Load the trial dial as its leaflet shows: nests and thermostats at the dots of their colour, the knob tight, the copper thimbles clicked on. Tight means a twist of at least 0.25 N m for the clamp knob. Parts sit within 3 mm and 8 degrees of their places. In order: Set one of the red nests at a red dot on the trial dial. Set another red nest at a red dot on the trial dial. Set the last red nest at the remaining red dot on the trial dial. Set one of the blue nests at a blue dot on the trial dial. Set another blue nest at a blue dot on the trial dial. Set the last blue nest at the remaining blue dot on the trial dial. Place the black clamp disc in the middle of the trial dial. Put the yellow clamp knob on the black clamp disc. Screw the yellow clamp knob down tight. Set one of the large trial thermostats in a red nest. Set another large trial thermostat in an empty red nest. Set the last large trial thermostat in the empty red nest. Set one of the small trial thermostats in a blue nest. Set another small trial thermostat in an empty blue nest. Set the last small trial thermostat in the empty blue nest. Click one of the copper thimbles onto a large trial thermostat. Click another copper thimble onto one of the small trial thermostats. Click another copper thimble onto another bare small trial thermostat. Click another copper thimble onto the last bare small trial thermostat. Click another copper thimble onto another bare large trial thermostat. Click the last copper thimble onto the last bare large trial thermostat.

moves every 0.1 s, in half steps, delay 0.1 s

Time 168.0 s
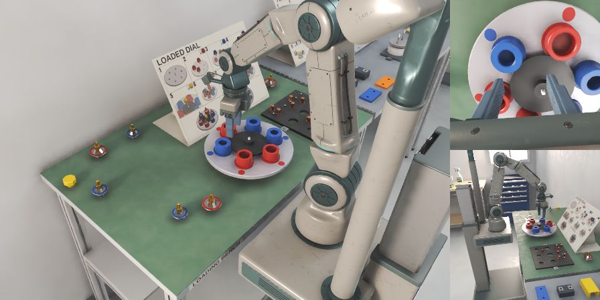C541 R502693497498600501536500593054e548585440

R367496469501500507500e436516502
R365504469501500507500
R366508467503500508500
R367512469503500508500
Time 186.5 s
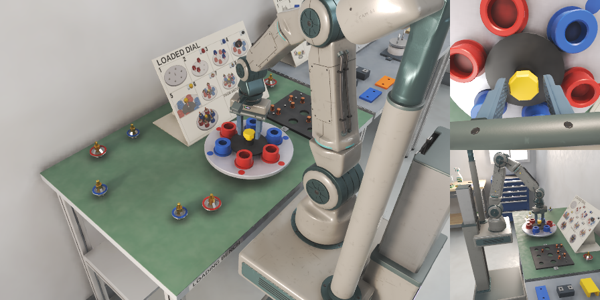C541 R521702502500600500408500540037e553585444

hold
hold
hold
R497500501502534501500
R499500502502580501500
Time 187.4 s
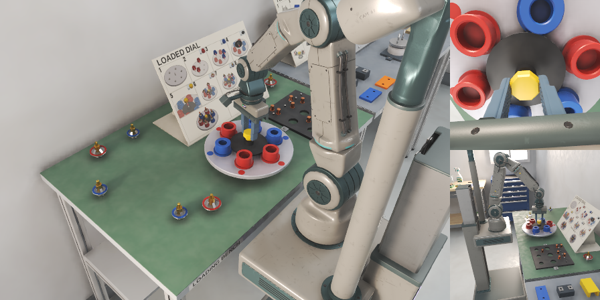C541 R521702501500600500462500592034e553585443

R497500501501620498500
R497500501501620498500e488502492
R498500504501622498500
R498500504501622498500
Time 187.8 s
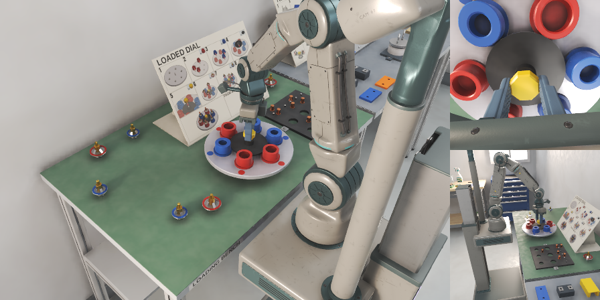C541 R521702501499600500543501590034e551585442

R498500504501622498500
R498500504499622497500
R498500504499622497500
R498500504499620497500
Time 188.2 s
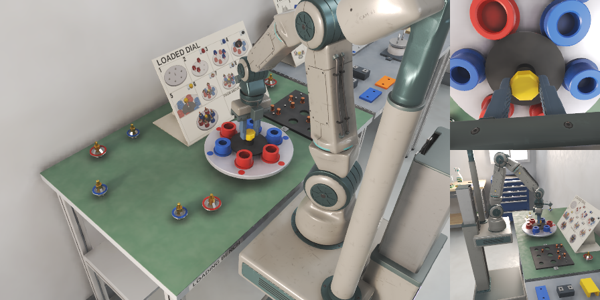C541 R521702501499600500596501527034e550585442

R498500504501620498500
R498500504502622496500
R498500504499622497500
R498500504499622497500
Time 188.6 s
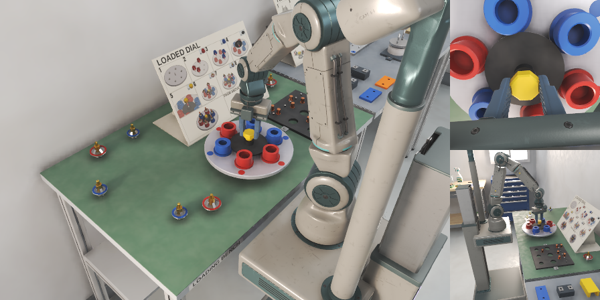C541 R521702501499600500584501446034e548585441

R501500503499622497500
R501500503499622497500e477504492
R501500503499622497500
R501500503499622497500
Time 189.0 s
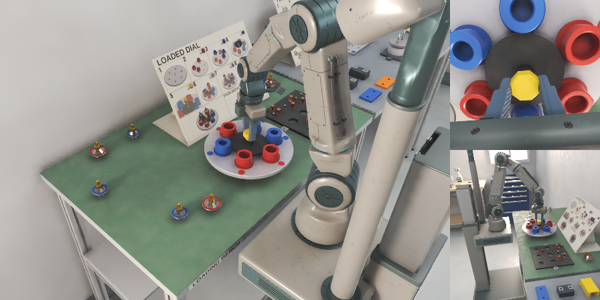C541 R521702501499600501515501401034e546586439

R501500503499620497500
R501500503497620497500
R499500502499620497500
R500500500499620497500e459510484
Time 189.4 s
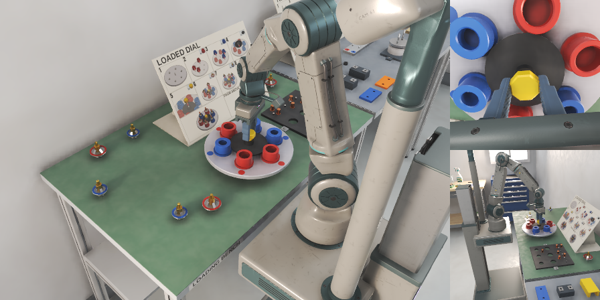C541 R521702502499600501436500423034e542586437

R499500502498588499500e457512483
R499500502498542499500
hold
hold
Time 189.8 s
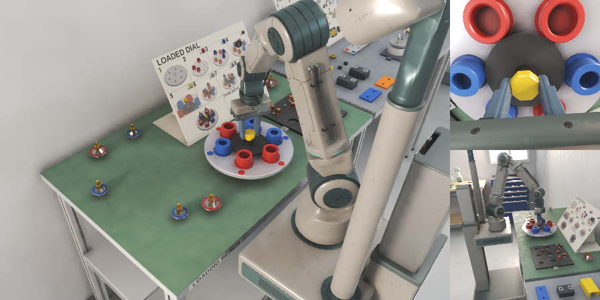C541 R521702502500600500407500464034e536588435

R500500500500500500500
hold
hold
hold
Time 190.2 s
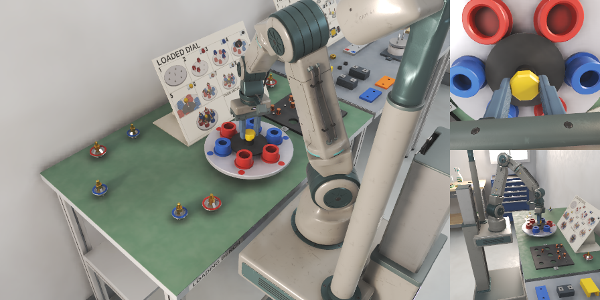C541 R521702502500600501407500464034e537588435

R500500500500500500512
hold
hold
hold
R500500500500490500500
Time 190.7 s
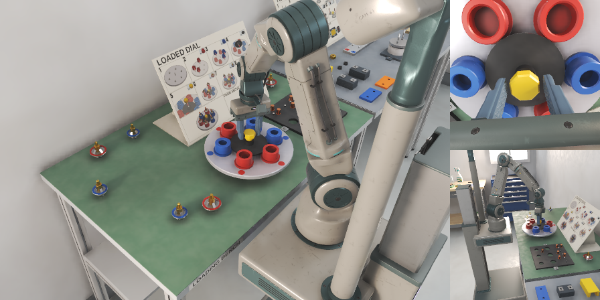C541 R521702502500600501407500464046e537588435

R500500500498452499500e497502501
R500500500498410499500
R499500502500386500500
R502498501499380502500
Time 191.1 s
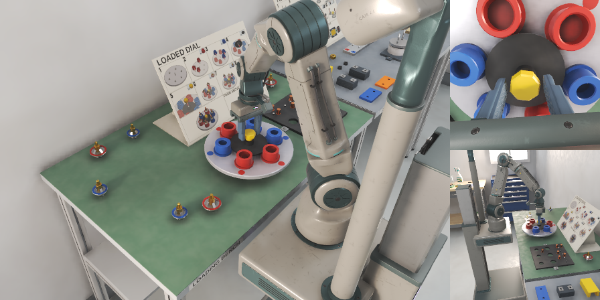C541 R521702502500600500430500429046e539587436

R502500501499380502500
R500500500499380502500
R500500500500380500500
R500500500500380500500
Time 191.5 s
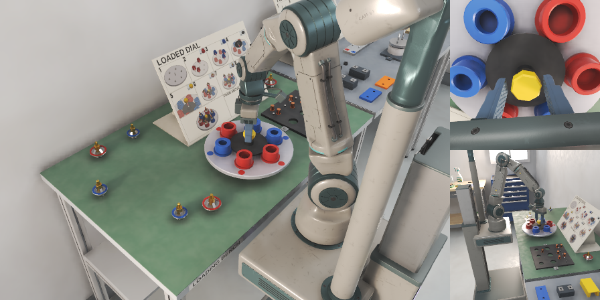C541 R521702502500600500507500400046e544586439

R498500499500382500500
R500500500497382501500
R500500500497380501500
R500500500500380500500
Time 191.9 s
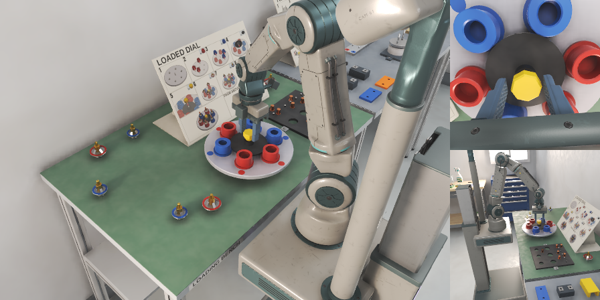C541 R521702502500600500579500439046e547586441

R500500500500380500500
R501500498499380502500
R500500500499380502500
R500500500500382500500
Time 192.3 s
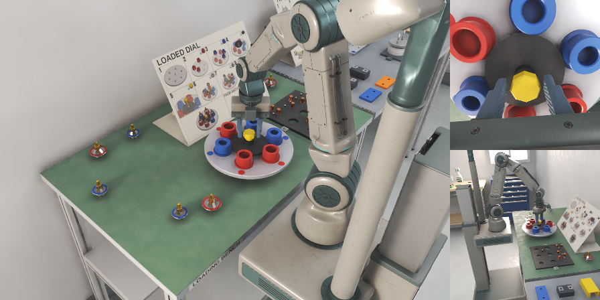C541 R521702502500600500598500519046e549585441

R500498500500382500500
R499500502500380500500
R500500500499380502500
R500500500499380502500
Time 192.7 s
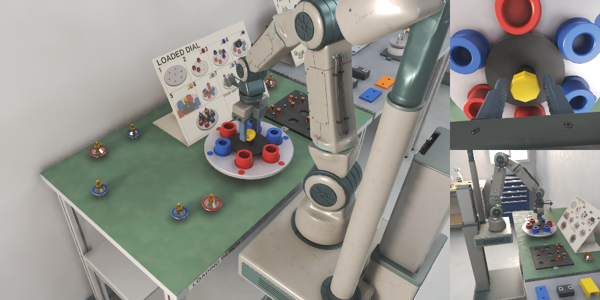C541 R521702502500600500551500586046e551585442

R500500500500380500500
R500500500500380500500
R500500500500382500500
R500500500500382500500
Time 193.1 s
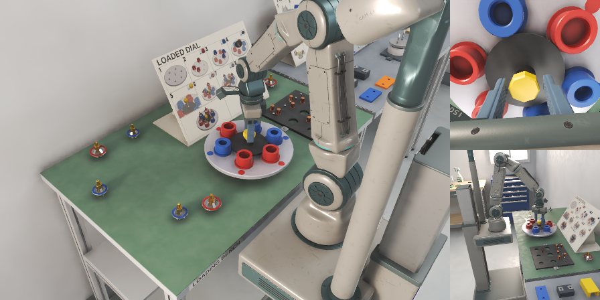C541 R521702502500600500469500595046e552585443

R500500500500380500500
R500500500499388502500
R502500501499428502500
R500500500500470500500
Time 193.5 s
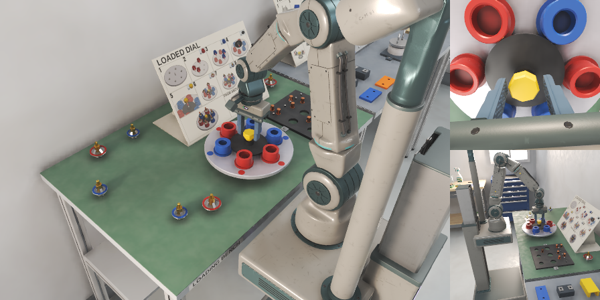C541 R521702502500600500411500545046e553585444

R500500500
hold
R500500500500502500478
R500500500
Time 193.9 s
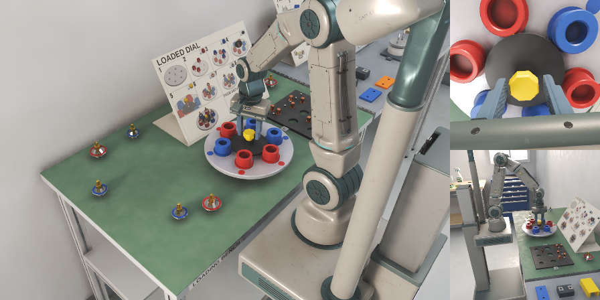C541 R521702502500600500408500540043e553585444

R497500501500500500500
hold
R497500501500508500500
R497500501500546500500
